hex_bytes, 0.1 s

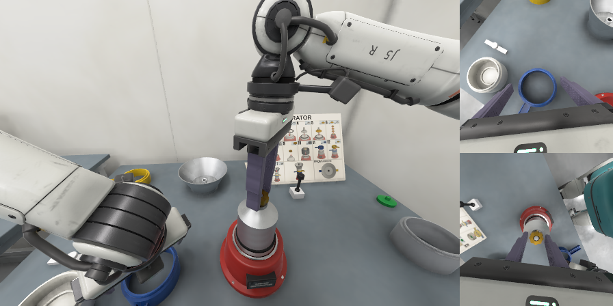R 58 212 231, 0 100 0, -54 -1 -84, 46. L -178 358 187, -31 89 34, 73 0 68, 128. Base. Camera 1207, 0 46 89, 100 0 0

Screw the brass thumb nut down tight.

7FF80080D800800800C59800800800800800800000800800800
